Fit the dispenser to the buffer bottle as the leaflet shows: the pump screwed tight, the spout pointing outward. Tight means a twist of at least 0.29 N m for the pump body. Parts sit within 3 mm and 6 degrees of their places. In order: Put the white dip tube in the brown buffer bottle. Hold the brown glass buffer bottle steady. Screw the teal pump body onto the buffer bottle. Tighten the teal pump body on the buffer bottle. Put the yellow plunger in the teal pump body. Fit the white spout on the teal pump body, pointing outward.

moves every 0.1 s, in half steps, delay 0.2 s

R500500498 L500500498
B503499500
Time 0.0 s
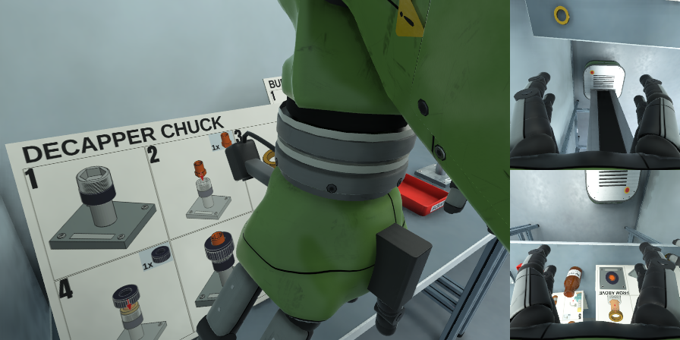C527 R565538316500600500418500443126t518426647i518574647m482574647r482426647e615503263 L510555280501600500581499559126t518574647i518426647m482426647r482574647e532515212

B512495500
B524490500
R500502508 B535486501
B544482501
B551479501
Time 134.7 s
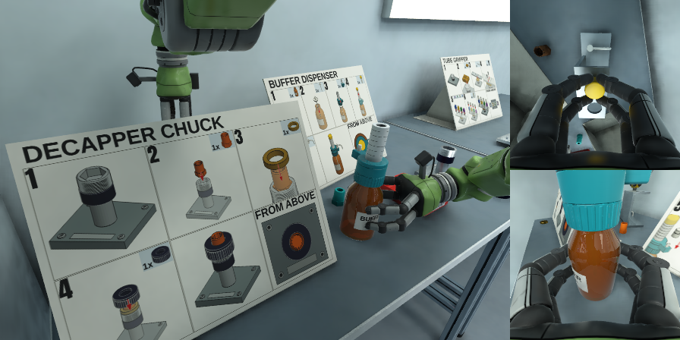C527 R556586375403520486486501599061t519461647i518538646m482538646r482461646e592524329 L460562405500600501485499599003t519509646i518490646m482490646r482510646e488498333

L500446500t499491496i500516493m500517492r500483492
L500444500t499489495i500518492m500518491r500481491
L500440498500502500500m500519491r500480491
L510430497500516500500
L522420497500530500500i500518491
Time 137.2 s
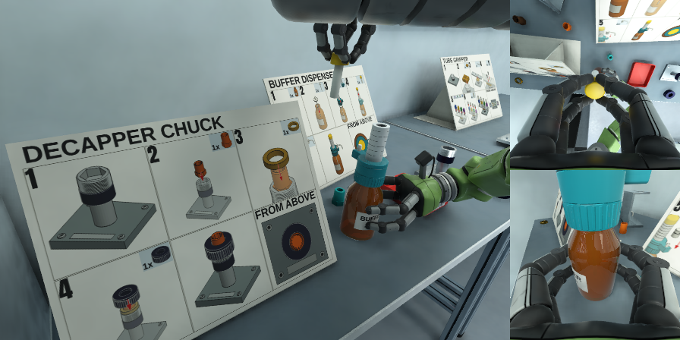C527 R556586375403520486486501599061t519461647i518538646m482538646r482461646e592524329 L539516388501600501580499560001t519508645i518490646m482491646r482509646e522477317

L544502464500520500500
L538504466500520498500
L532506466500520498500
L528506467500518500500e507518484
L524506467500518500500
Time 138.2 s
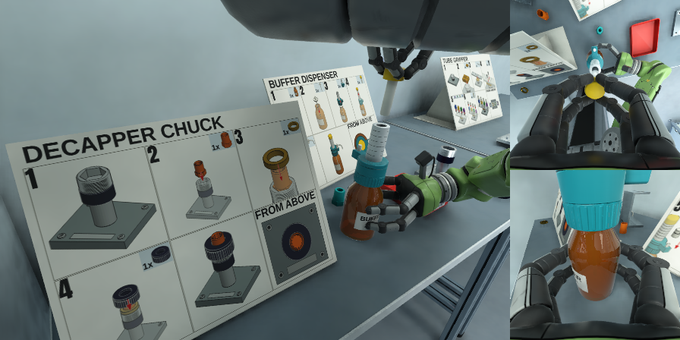C527 R556586375403520486486501599061t519461647i518538646m482538646r482461646e592525328 L556519373501600500595499532001t519508645i518490646m482491646r482509646e527481307

hold
L498502498
L500508498
L500510498
L500512496
L500510496
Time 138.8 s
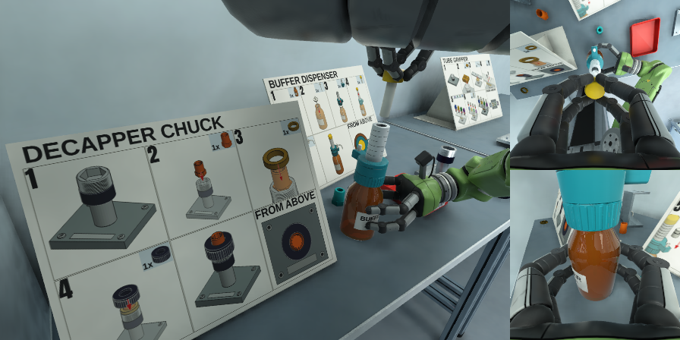C527 R556586375403520486486501599061t519461647i518538646m482538646r482461646e592525328 L556521373501600500595499532001t519508645i518490646m482491646r482509646e527482307

L500510498
L498508498
L498508498
L498506498
L500504498
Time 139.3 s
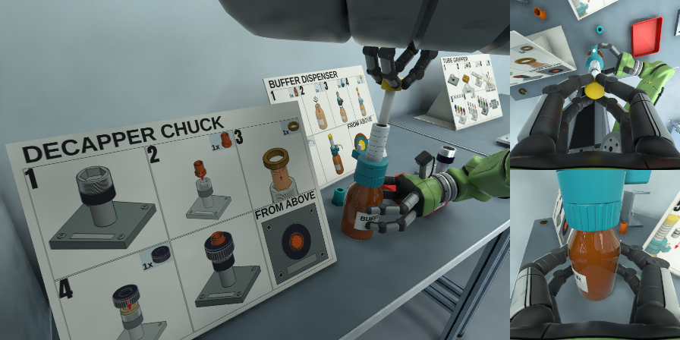C527 R556586375403520486486501599061t519461647i518538646m482538646r482461646e592525328 L556523374501600500595499532001t519508645i518490646m482491646r482509646e527484307

L500504498
L500506498
L500506496
L500506496
L500506496
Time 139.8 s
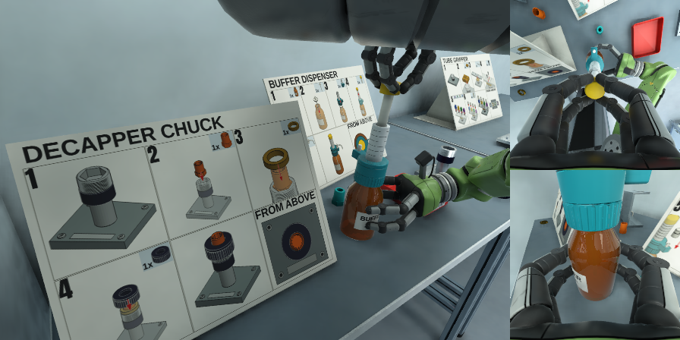C527 R556586375403520486486501599061t519461647i518538646m482538646r482461646e592525328 L556525374501600500595499532001t519508645i518490646m482491646r482509646e527486307

L498506496
L498506498
L498504498
L500502498
hold
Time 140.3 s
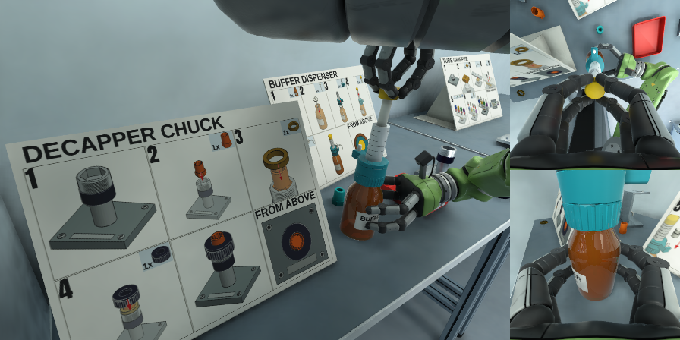C527 R556586375403520486486501599061t519461647i518538646m482538646r482461646e592525328 L556527374501600500595499532001t519508645i518490646m482491646r482509646e527487307

hold
hold
L498500496
L498506496
L500510496
L500512496
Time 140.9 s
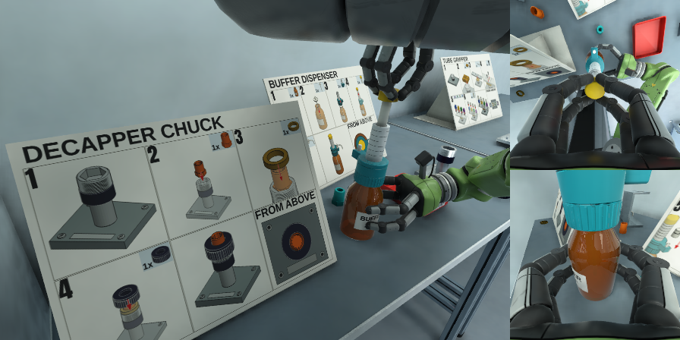C527 R556586375403520486486501599061t519461647i518538646m482538646r482461646e592525328 L556528374501600500595499532001t519508645i518490646m482491646r482509646e527488307

L498510496
L498510496
L498510496
L498510496
L498510496
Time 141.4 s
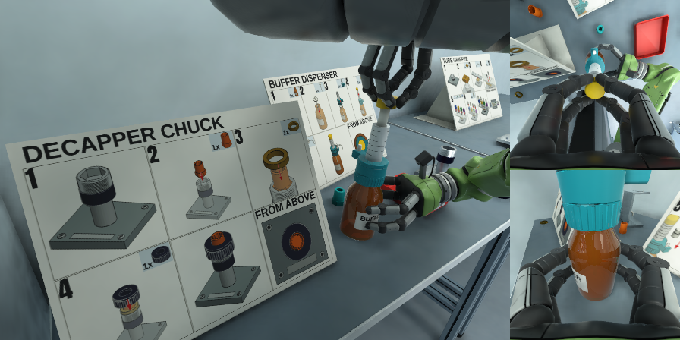C527 R556586375403520486486501599061t519461647i518538646m482538646r482461646e592525328 L556531374501600500595499532001t519508645i518490646m482491646r482509646e527490307

L500510496
L500510496
L500510496
L500510496
L500512496
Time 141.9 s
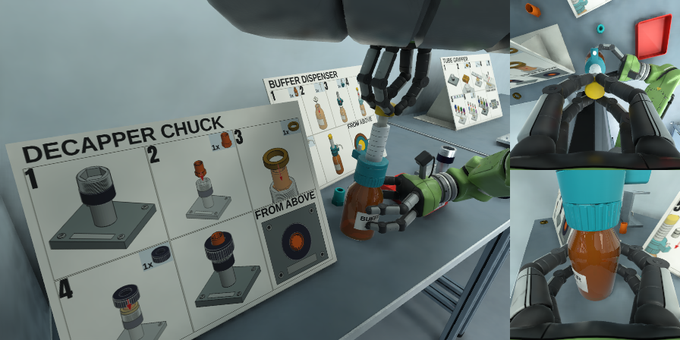C527 R556586375403520486486501599061t519461647i518538646m482538646r482461646e592525328 L556534373501600500595499532001t519508645i518490646m482491646r482509646e527492306

L500510496
L500506498
L500502498
L500502498
L498502496
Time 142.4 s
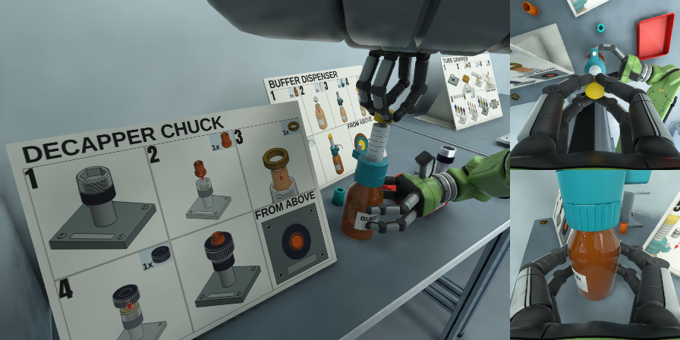C527 R556586375403520486486501599061t519461647i518538646m482538646r482461646e592525328 L556537374501600500595499532001t519507645i518490646m482491646r482509646e527494306

L498502496
L498504496
hold
L500504496
L500504496
